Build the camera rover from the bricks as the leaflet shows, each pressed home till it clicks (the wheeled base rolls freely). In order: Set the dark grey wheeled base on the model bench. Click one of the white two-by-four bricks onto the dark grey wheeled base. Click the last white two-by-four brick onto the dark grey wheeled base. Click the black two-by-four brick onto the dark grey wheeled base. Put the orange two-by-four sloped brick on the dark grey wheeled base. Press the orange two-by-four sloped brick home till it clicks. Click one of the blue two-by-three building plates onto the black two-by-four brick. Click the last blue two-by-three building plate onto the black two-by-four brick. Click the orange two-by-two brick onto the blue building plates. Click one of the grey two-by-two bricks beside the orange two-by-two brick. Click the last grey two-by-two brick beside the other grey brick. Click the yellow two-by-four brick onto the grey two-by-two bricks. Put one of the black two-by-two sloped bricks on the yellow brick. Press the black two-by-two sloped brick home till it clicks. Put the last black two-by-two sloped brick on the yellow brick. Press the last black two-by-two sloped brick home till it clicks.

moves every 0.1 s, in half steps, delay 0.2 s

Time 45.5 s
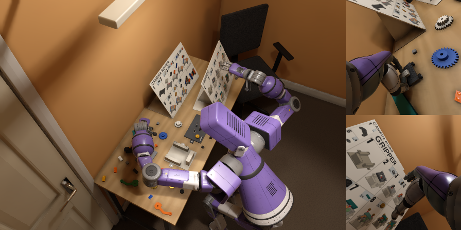C554 R587813555481577561422451538096t515488623i521606624m504606625r487607622e674833505 L455868487483598504485501401005t518468607i519441607m506455563r490457556e473815390

L514502503498498500500
L516502503498496500500
L516502503
L510502502
L504502501
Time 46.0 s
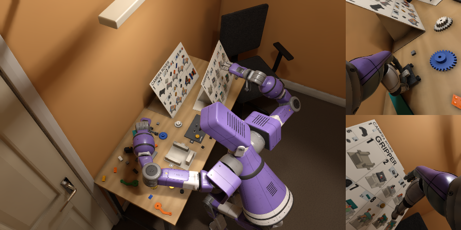C554 R587813555481577561422451538096t515488623i521606624m504606625r487607622e674833505 L457868488483599503487500401005t518468607i519441607m506455563r490457556e473815390

L502506502
L500508502
hold
hold
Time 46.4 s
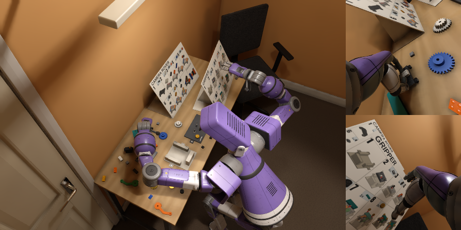C554 R587813555481577561422451538096t515488623i521606624m504606625r487607622e674833505 L459869488483599503487500401005t518468607i519441607m506455563r490457556e473815390

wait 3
L500500508
L503502515
L503504513
L501504504
